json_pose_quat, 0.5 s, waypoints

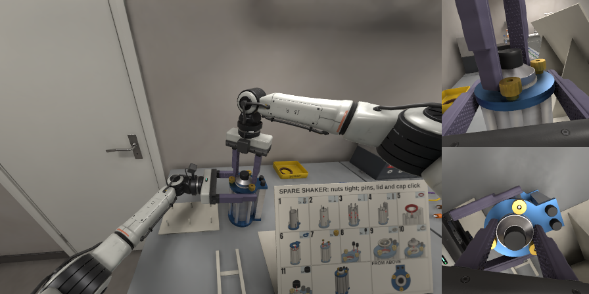R 557 -102 195, 0 0 -100, -55 -84 0, 57. L 552 -122 164, -4 -100 0, -100 4 0, 100. Base. Camera 161 -4 537, 87 -4 -48, -4 -100 0
{"right": {"position": [0.557, -0.102, 0.195], "rotation": [0.001, 0.959, -0.285, 0.000], "gripper": 0.057}, "left": {"position": [0.552, -0.122, 0.164], "rotation": [0.509, 0.491, -0.511, 0.489], "gripper": 0.100}, "base": [0.000, 0.000, 0.000]}

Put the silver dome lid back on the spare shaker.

{"right": {"rotation": [0.001, 0.959, -0.285, -0.001], "gripper": 0.070}, "left": {"position": [0.553, -0.121, 0.164], "rotation": [0.511, 0.493, -0.508, 0.488], "gripper": 0.091}, "base": [0.000, 0.000, -0.001]}
